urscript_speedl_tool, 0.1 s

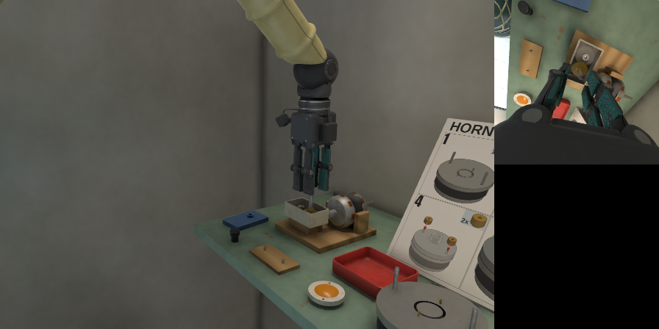R 135 240 761, 1 100 0, 78 -1 62, 32. Camera 367, 0 26 97, 100 0 0

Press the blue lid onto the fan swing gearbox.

speedl(in_tool([0.129, -0.029, 0.013, -0.02, -0.02, -1.33]), a=5)
rq_move(170)
